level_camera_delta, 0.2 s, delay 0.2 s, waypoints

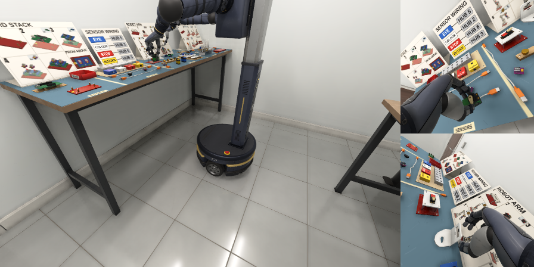R -329 152 1645, -23 97 -11, -86 -26 -44, 34, tips 15 22 125, 24 71 125, 6 71 125, -10 40 66, -22 39 59. L -284 178 1157, 1 100 0, 95 -1 -32, 15, tips 15 -31 124, 23 -61 125, 6 -61 125, -10 -42 56, -22 -42 51. Base. Camera 1127, 1 55 83, 100 -2 0

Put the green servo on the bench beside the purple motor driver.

R500500501500499501499t500501500i500499500m500499500r500500500l500500500 L551502586499505500486t502481494i499510497m499509496r500501500l501501501 B500500501
